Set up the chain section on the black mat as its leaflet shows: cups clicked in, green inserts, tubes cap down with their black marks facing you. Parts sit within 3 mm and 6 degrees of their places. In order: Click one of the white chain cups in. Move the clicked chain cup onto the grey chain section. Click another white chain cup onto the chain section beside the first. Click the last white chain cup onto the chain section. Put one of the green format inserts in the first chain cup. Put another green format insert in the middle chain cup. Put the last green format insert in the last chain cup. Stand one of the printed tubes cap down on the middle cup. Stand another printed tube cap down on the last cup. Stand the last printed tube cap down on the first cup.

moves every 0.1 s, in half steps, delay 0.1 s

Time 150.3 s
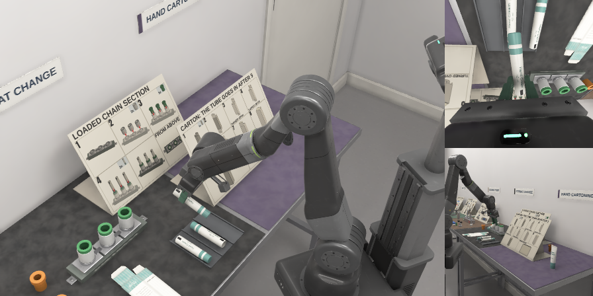C542 R478790517464593512452493412023e552668474

R420488480509490533500
R422488480510492531500
R426486478510492531500
R430482475510492531500
R432478477512494531500
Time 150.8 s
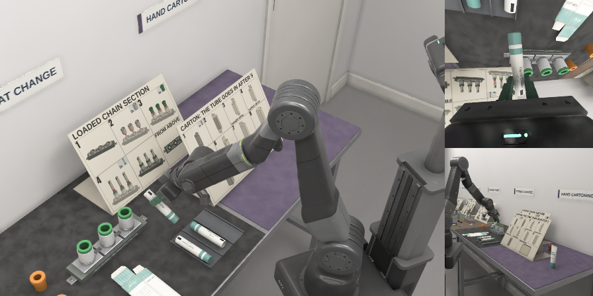C542 R459787513440579515462488408023e545670473

R436476477512494531500
R440474475512496531500
R444468474513496533500
R450466476514498531500
R454466476514498531500
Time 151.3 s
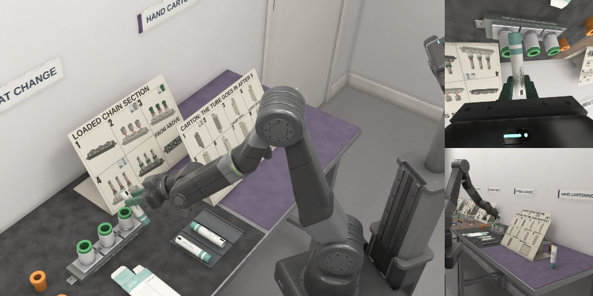C542 R440780506418554520470489405023e538673470

R458466479514500531500
R464464481514500531500
R470460480514502531500
R476460480514502531500
R480462477516504531500
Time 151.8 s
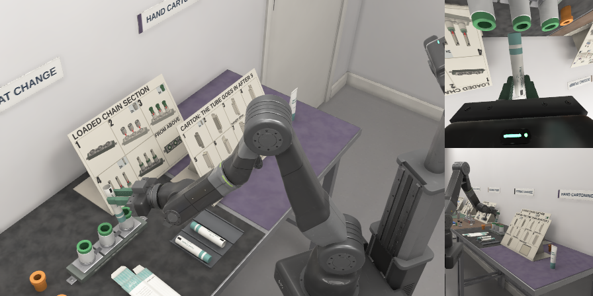C542 R430770501407526526472494404023e531676467

R482472479516506529500
R482486481516506527500
R483512487512504519500
R486536495505502512500
R490540501
